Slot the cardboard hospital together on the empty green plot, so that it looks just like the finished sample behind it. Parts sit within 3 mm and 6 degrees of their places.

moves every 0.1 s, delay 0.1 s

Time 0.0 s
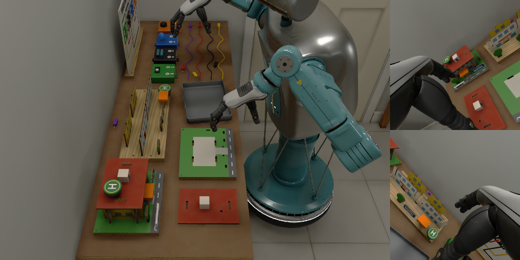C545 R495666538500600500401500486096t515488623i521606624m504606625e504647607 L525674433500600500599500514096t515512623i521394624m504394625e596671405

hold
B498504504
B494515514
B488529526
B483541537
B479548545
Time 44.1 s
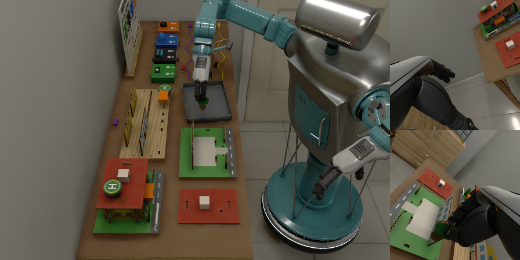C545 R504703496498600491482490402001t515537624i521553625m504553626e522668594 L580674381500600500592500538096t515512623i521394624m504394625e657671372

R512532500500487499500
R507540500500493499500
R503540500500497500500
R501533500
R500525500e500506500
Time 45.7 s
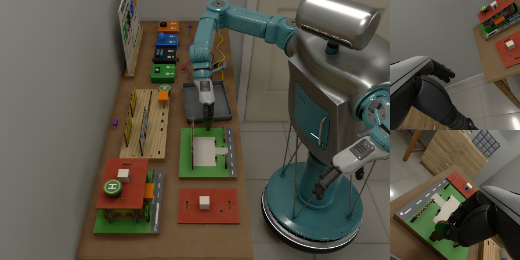C545 R509726496502599490505490401001t515537624i521553625m504553626e521678594 L580674381500600500592500538096t515512623i521394624m504394625e656671372

R500502500498501502500
R500503501
R500505501
R500506500
R500506500t500514495i499491496m500494497
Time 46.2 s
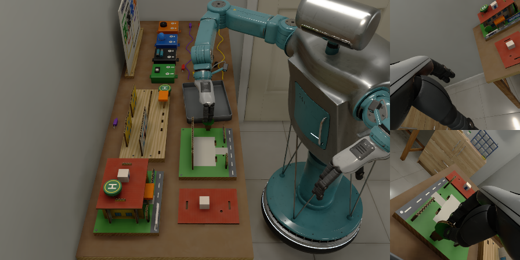C545 R509728496500599488505488401001t515537624i521553625m504553626e522679595 L580674381500600500592500538096t515512623i521394624m504394625e656671372

R500506500
R500505500
R500503500
hold
hold
R500500500t500507498i500495498m501497498
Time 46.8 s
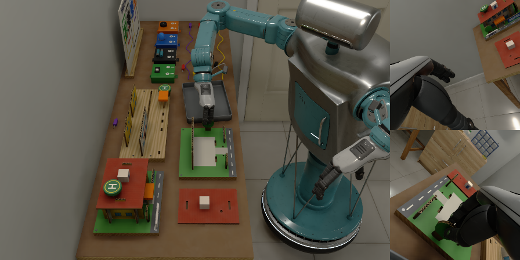C545 R509730496500599488505488401001t515537624i520553625m503553625e522680595 L580674381500600500592500538096t515512623i521394624m504394625e656671372

Rt501500500i500499500m500499500
Rt500499500i500501500m500501500
Rt500499500i500502500m500502500
R500500500t500498500i500502500m500503500
Rt500498500i500503500m500503500
R500499500m500503500
R500491500t500494500i500507500m500509500
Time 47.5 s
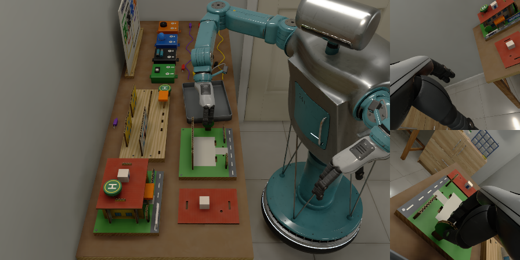C545 R509730496500599488505488401008t515534624i520557625m504556626e522680595 L580674381500600500592500538096t515512623i521394624m504394625e656671372

R500480500t500488500i501512500m500513500
R497471503500504500500t500484500i501516500m500516500
R492467507501509500500t500484500i501517500m500514500
R488476510501513500500t500490500i500511500m501511500
R485491512501516500500t500496500e507492509
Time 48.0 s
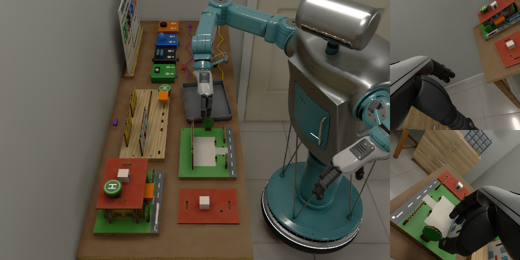C545 R507717498499599489496489401044t515516624i521576625m504575626e523676596 L580674381500600500592500538096t515512623i521394624m504394625e656671372

R484500514501518499500e508494510
R484502514501519499500
R484502514501519500500
R483502514502518500500
R483502514502518499500
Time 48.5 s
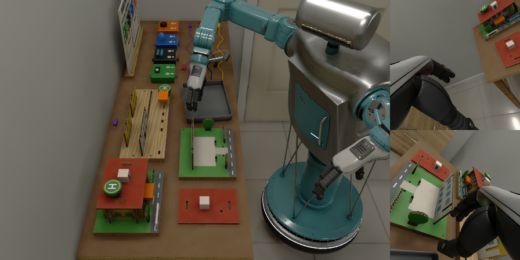C545 R498717505496600491463491408050t515514624i521579625m504580626e526673601 L580674381500600500592500538096t515512623i521394624m504394625e656671372

R484501514501518499500
R484501514501519500500
R484501514502519500500
R484502514502518499500
R483502514501518499500
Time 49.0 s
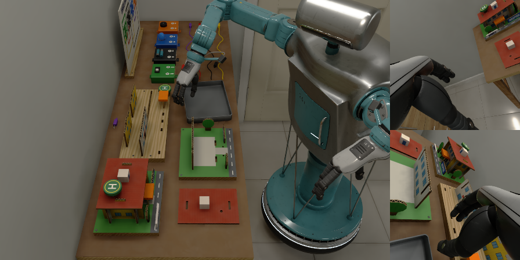C545 R489718513496600495434494426050t515514624i521579625m504580626e528674603 L580674381500600500592500538096t515512623i521394624m504394625e656671372

R483502514501518500500
R484502514501518500500
R484502513501518499500
R483501513501519499500e497496497
R483501514501519499500e496494494
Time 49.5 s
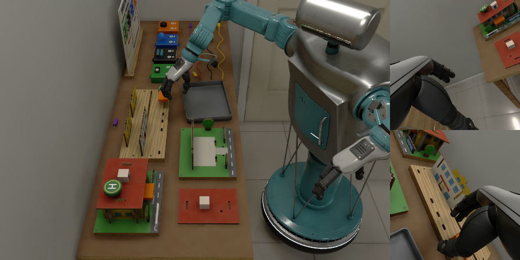C545 R480719520497600498412496452050t515514624i521579625m504580626e528674603 L580674381500600500592500538096t515512623i521394624m504394625e656671372

R483501514501518499500
R484502514501518499500
R484502514501518499500
R484502514500518499500
R484502513500517499500
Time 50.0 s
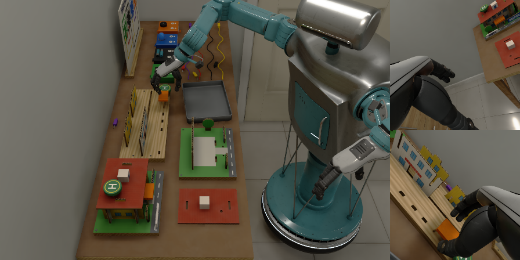C545 R471720528499600500401499485050t515514624i521579625m504580626e526672600 L580674381500600500592500538096t515512623i521394624m504394625e656671372

R488507510500513499500
R494513506500508499500
R498511503
R499504500
hold
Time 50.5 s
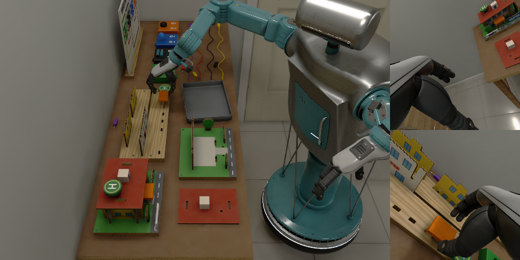C545 R467724532500600500400500502050t515514624i521579625m504580626e524674598 L580674381500600500592500538096t515512623i521394624m504394625e656671372

hold
R500507500
R499513500
R499514500
R500511500
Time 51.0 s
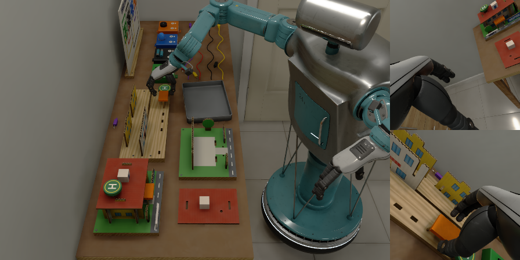C545 R467727532500600500400500501050t515514624i521579625m504580626e524675598 L580674381500600500592500538096t515512623i521394624m504394625e656671372

R501507500
hold
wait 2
Rt500507500i500495500m500494500
hold
Ri500495500m500494500
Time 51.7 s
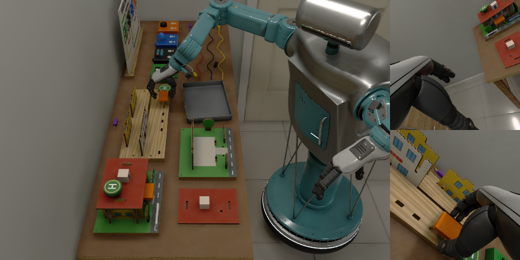C545 R467730532500600500400500501048t515516624i521578625m504579626e524676598 L580674381500600500592500538096t515512623i521394624m504394625e656671372

Rt500504500i500495500m500494500
Rt500504500i500495500m500494500
Ri500495500m500494500
Rt500499500i500495500m500499499
Rt501504499i500498499m500498499
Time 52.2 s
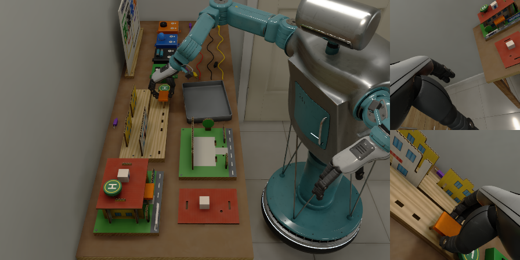C545 R467729532500600500400500501033t515522625i521570626m505570626e524676598 L580674381500600500592500538096t515512623i521394624m504394625e656671372

Rt501511498i500495499m500497499
Rt502518496i500493498m500495498
Ri500491498m500494498
Ri500490498m500493498
hold
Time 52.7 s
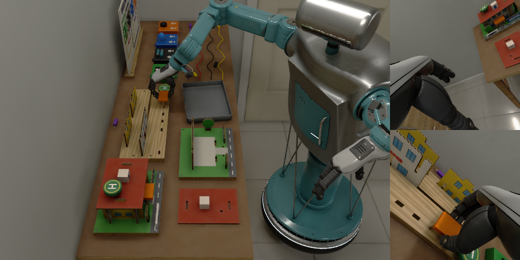C545 R467729532500600500400500501031t515523624i521569625m505570625e524676598 L580674381500600500592500538096t515512623i521394624m504394625e656671372

hold
R500489500
R500476500
R500464500e500484498
R502457498
R507456491
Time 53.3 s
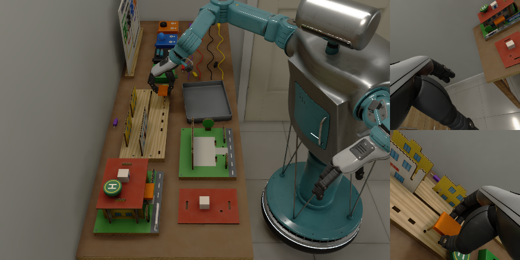C545 R467721532500600500400500501031t516523624i521569625m504569625e524673598 L580674381500600500592500538096t515512623i521394624m504394625e656671372

R514460483
R524472473501500500500
R531484464
R535493460e487487472
R536498459e487487468
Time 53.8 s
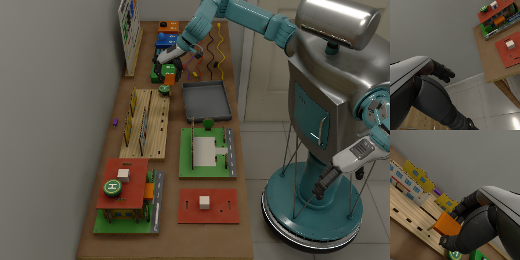C545 R476703521500600500400500501031t516523624i521569625m504569625e520665591 L580674381500600500592500538096t515512623i521394624m504394625e657671372

R536499459e488487465
R537500458
R537500458
R536500458e492489455
R536499458t500516496e499478452
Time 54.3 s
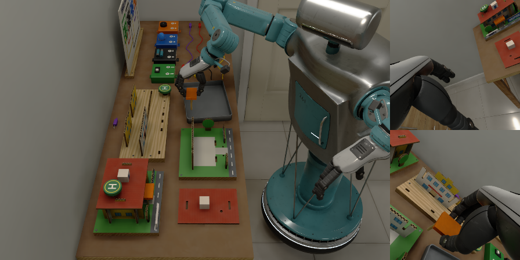C545 R496702498500600500400500501031t516523624i521569625m504569625e514659571 L580674381500600500592500538096t515512623i521394624m504394625e656671372

R536500458e503476453
R536502459e508478452
R534508462e509484454
R528519468
R521530476499500500500
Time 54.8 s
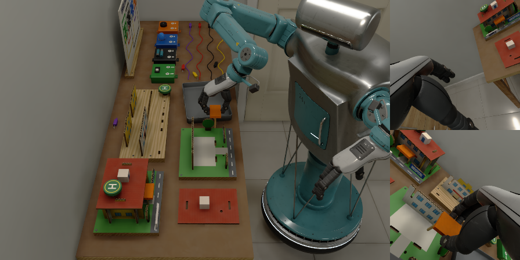C545 R516704476500600500400500501031t515523624i521569625m504569626e516648544 L580674381500600500592500538096t515512623i521394624m504394625e657671372

R512538487
R505539495
R501534498
R500525500
R500514500
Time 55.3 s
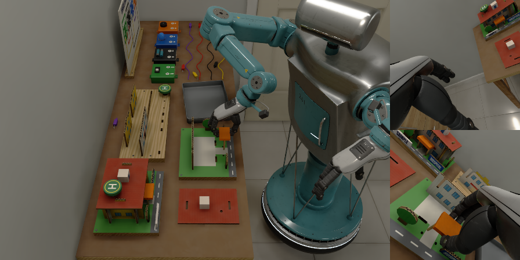C545 R522722469500600500400500502031t515523624i521569625m504569626e516657533 L580674381500600500592500538096t515512623i521394624m504394625e657671372

hold
hold
hold
R500501500
R500502500
R500504501499499500500
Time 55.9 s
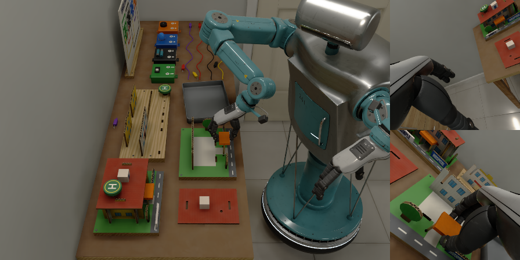C545 R522726469500600500400500501031t515523624i521569625m504569626e515659532 L580674381500600500592500538096t515512623i521394624m504394625e657671372

R499505501
R499506500
R500506499e501500497
R501506500
R500505500
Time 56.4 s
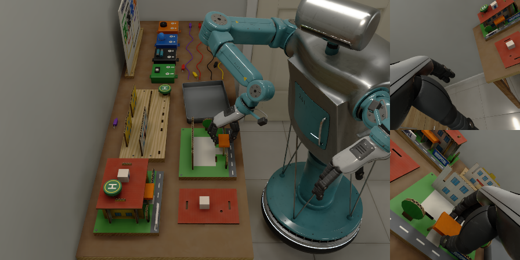C545 R522728469500600499400500501031t515523624i521569625m504569626e515661532 L580674381500600500592500538096t515512623i521394624m504394625e657671372

R500505500
R500505500
R500504500
hold
R500501500
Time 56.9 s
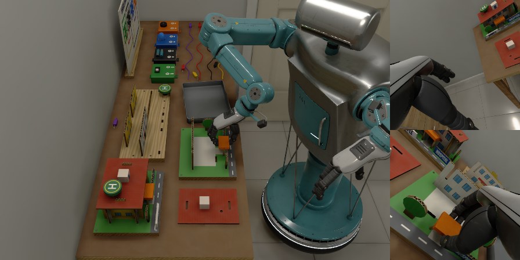C545 R522731469500600499400500501031t515523624i521569625m504569625e515662532 L580674381500600500592500538096t515512623i521394624m504394625e657671372

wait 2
Rt501508499i500495499m500497499
R500500500t501500500i500499500m500499500
Rt500499500i500501500m500501500
Rt500499500i500502500m500502500
Rt500499500i500503500m500503500
Rt500498500i500503500m500503500
R500499500t500492500i500508500m500508500
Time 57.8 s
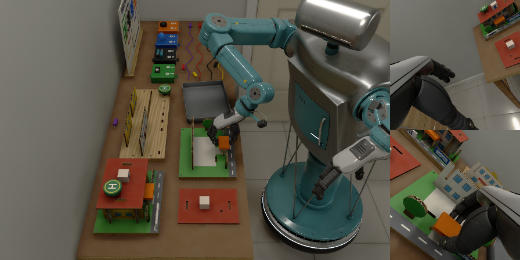C545 R522731469500600499400500501036t515521624i521571626m504572626e515662532 L580674381500600500592500538096t515512623i521394624m504394625e657671372

R500490500t500494500
R499479501
R490469503
R478463505500500501500
R463472508e499486525
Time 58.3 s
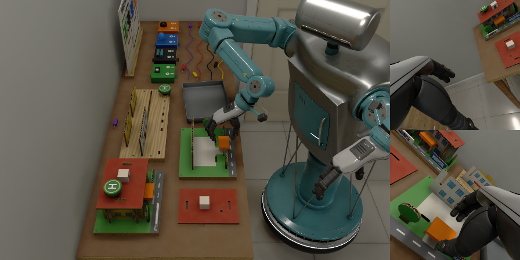C545 R520723470500600499400500500049t515515624i521579626m504579626e515658535 L580674381500600500592500538096t515512623i521394624m504394625e657671372

R452487511501501502500e497495525
R446497513e496502524
R445501513500500502500
R445502513500500503500
R445502513
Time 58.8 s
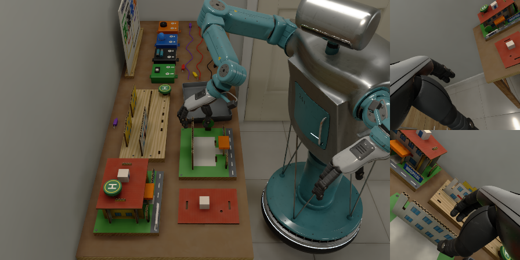C545 R495715476497600500400497501050t515515624i521579626m504580626e513656548 L580674381500600500592500538096t515512623i521394624m504394625e656671372

R445502513500500502500e498506513
R445502513500500503500
R447501512500500503500
R449502512500500503500
R458502509
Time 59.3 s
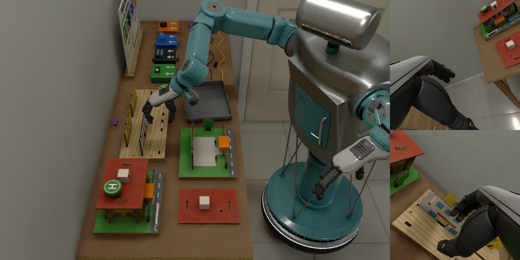C545 R465716482494600500400494501050t515515624i521579626m504580626e512660553 L580674381500600500592500538096t515512623i521394624m504394625e656671372

R471501506
R485501503
hold
R499500500500500501500
hold
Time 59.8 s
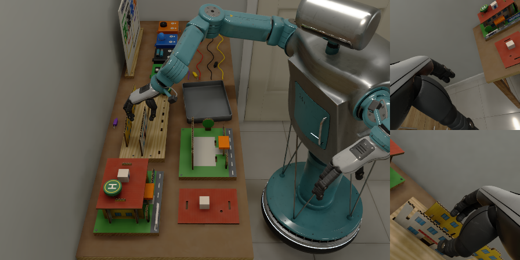C545 R452717486492600500400492501050t515515624i521579626m504580626e511663552 L580674381500600500592500538096t515512623i521394624m504394625e656671372

Rt500503500i500498500m500498500
R500507499t500509500i500492500m500492500
R500516499t500513500i500488500m500487500e499504498
R500520500t500504500i500494500m500494500
R500518500t500505499i500496499m500498499
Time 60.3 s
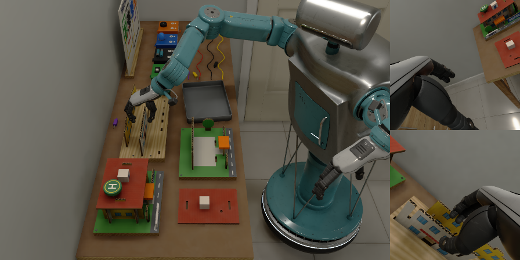C545 R452720486491600500400491501035t515522624i521572626m504572626e511664552 L580674381500600500592500538096t515512623i521394624m504394625e656671372

R500512500t500501500i500496500m500496500
R500505500t500503500
Rt500503500m500496500
Rt500506499i500496499m500498499
Rt500501500i500497500m500498500
